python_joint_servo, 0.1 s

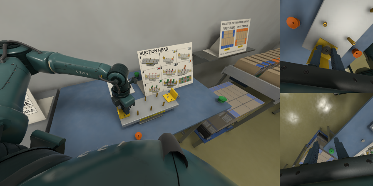R joints 120 72 -94 103 -75 112 -146, 390 -381 1152, 0 0 -100, 0 100 0, 40. L joints 96 48 -104 128 -92 80 45, 343 160 946, -1 0 -100, -56 -83 0, 25. Torso joints 412. Base. Head 15 46. Camera 107 21 1341, 67 18 -72, 26 -97 0
right.servo_j([2.095, 1.258, -1.635, 1.799, -1.302, 1.956, -2.553])
right.gripper.move(0.040)
left.servo_j([1.684, 0.835, -1.818, 2.229, -1.602, 1.401, 0.793])
left.gripper.move(0.025)
torso.move(0.412)
base.move(0.000, 0.000, 0.000)
head.move(0.262, 0.803)

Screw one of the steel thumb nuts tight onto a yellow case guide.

right.servo_j([2.096, 1.256, -1.634, 1.796, -1.302, 1.958, -2.553])
left.servo_j([1.702, 0.833, -1.835, 2.227, -1.596, 1.384, 0.319])
left.gripper.move(0.000)
